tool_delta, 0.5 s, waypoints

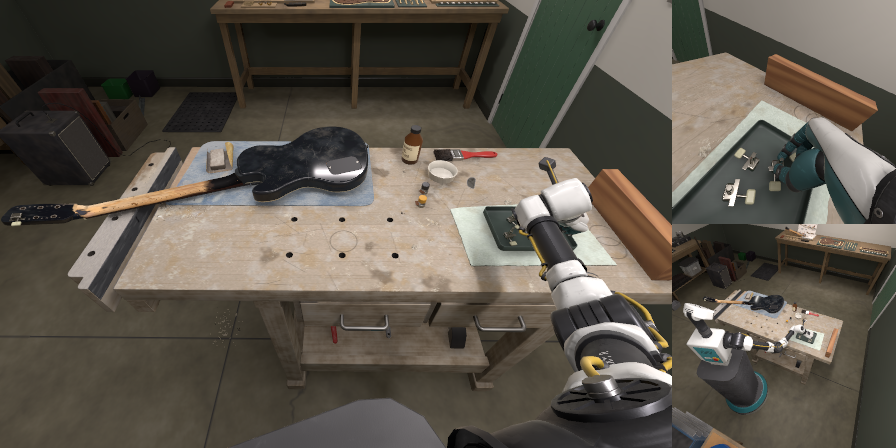R 561 614 553, -5 94 34, 99 0 15, 0, tips 15 36 124, 16 56 125, 6 44 65, -10 41 58, -21 40 53. Base. Head -18 48. Camera 661, 0 74 67, 100 0 0

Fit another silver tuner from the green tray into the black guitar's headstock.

R521464449512500468501t500505499i501495498m500501499r500500499l500500500 B500500500
